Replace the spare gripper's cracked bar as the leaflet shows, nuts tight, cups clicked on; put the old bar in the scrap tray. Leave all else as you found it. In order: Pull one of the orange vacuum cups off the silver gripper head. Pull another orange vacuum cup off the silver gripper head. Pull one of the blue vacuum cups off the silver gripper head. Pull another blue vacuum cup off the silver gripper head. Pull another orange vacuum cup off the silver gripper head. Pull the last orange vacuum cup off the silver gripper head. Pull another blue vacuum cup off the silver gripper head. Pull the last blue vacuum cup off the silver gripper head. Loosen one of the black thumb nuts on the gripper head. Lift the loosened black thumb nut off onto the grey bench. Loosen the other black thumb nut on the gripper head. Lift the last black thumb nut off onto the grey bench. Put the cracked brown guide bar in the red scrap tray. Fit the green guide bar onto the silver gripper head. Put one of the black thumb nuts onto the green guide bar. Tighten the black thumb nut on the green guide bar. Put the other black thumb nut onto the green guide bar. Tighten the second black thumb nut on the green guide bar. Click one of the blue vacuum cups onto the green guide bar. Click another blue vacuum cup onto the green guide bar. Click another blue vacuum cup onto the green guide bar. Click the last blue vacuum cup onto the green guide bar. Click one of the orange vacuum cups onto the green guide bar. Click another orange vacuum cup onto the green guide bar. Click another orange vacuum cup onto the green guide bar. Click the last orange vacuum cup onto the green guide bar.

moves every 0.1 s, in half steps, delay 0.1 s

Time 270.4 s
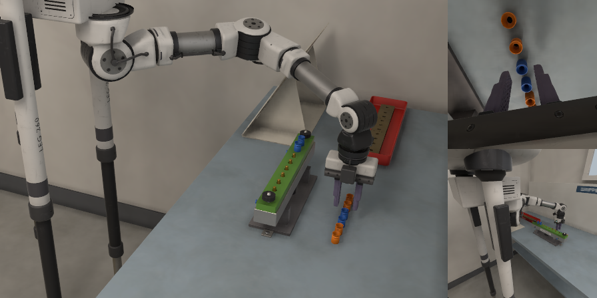C528 R576694532501600500593499464034e519613600

R498532502
R498518500
R500506500
hold
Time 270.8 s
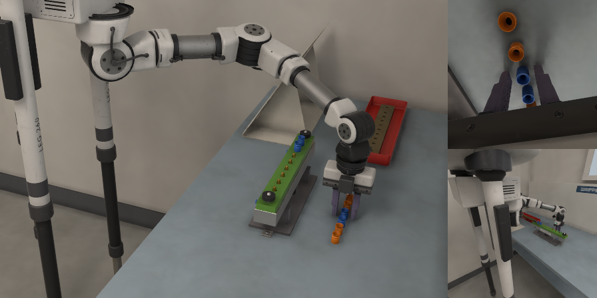C528 R576700533500600500593500464034e519617599

hold
R500500500500500500466
hold
hold
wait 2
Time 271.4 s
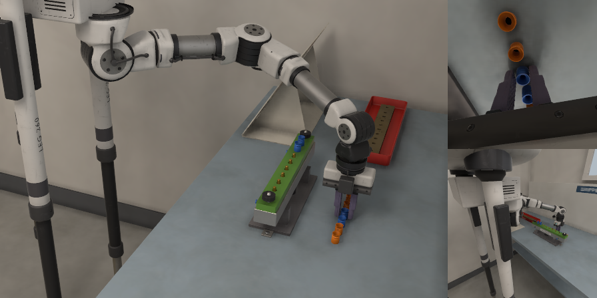C528 R576700533500600500593499464018e519617599

hold
R500486500
R500462500
R498430500
R496406501
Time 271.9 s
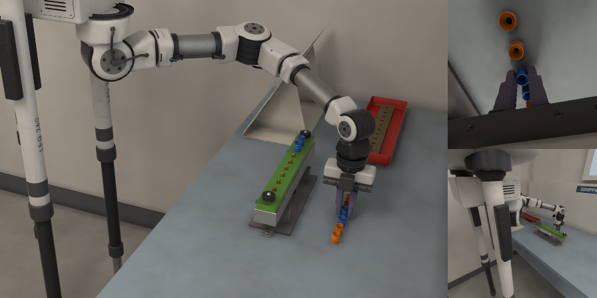C528 R576697533500600500593500464017e519615600

R487396507
R469396510500500502500
R449408519
R426426527
